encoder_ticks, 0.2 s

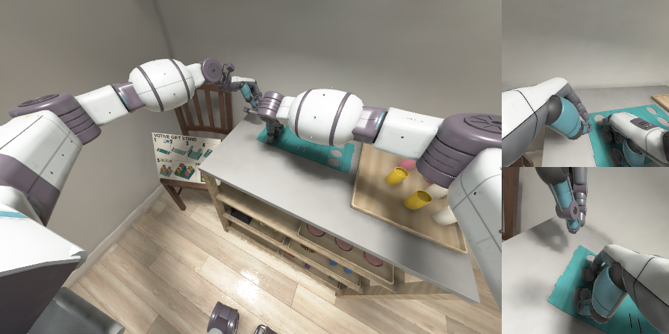R joints 110 10 -100 84 -135 76 -89, 806 153 839, 0 0 -100, 99 -13 0, 9, tips 24 37 133, 27 79 135, 8 54 93. L joints 93 56 -69 85 101 -42 23, 852 248 949, -8 -64 -77, -99 12 1, 0, tips 22 -45 154, 24 -70 155, 8 -54 93. Torso joints 430. Base. Head 22 52. Camera 208 28 1376, 57 23 -79, 38 -93 0
3295,2162,914,3002,512,2917,1041,9,24,37,133,27,79,135,8,54,93,3108,2684,1267,3020,3195,1573,2312,0,22,-45,154,24,-70,155,8,-54,93,430,0,0,2048,2299,2640

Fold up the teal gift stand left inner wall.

3293,2162,913,3001,512,2916,1041,9,24,38,133,26,79,136,8,54,93,3108,2683,1267,3019,3195,1572,2311,0,22,-45,154,24,-71,155,8,-55,93,430,0,0,2048,2297,2640
